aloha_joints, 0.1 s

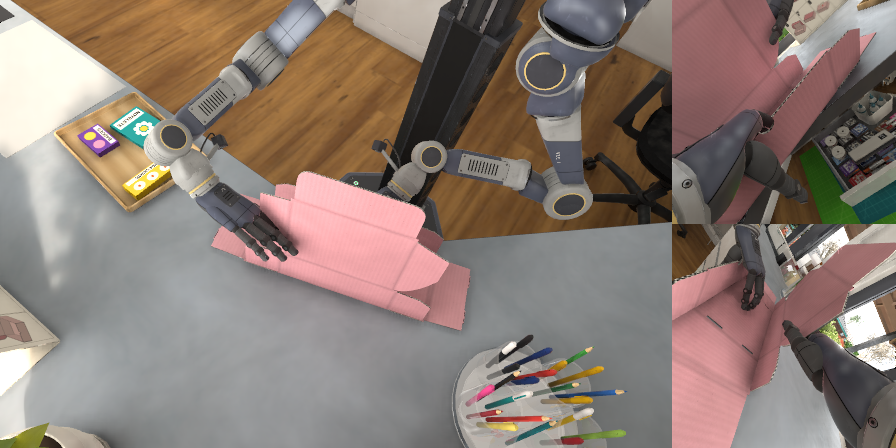R joints 14 55 -40 44 86 -83 -105, 587 -32 829, 20 35 -92, -34 90 26, 28, tips 57 103 75, 20 137 104, 6 155 99, -17 145 98, -40 123 85. L joints -87 -31 31 117 148 62 -112, 375 94 749, 27 -2 -96, -96 7 -27, 96, tips 15 12 123, 21 -105 125, 5 -107 125, -12 -106 121, -28 -103 103. Torso joints 530. Base. Camera 807 282 1554, -45 -26 -86, -65 75 11
[-1.513, -0.545, 0.547, 2.034, 2.584, 1.089, -1.962, 1.00, 0.015, 0.012, 0.123, 0.021, -0.105, 0.125, 0.005, -0.107, 0.125, -0.012, -0.106, 0.121, -0.028, -0.103, 0.103, 0.241, 0.965, -0.698, 0.771, 1.508, -1.450, -1.824, 0.29, 0.057, 0.103, 0.075, 0.020, 0.137, 0.104, 0.006, 0.155, 0.099, -0.017, 0.145, 0.098, -0.040, 0.123, 0.085, 0.530, 0.000, 0.000, 0.000]

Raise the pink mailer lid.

[-1.523, -0.536, 0.583, 2.012, 2.663, 1.079, -2.013, 1.00, 0.015, 0.011, 0.124, 0.021, -0.106, 0.125, 0.007, -0.103, 0.127, -0.012, -0.106, 0.121, -0.028, -0.104, 0.103, 0.301, 0.898, -0.707, 0.915, 1.479, -1.436, -1.856, 0.29, 0.056, 0.104, 0.074, 0.025, 0.140, 0.101, 0.006, 0.155, 0.099, -0.018, 0.145, 0.098, -0.040, 0.122, 0.086, 0.529, 0.000, 0.000, 0.000]
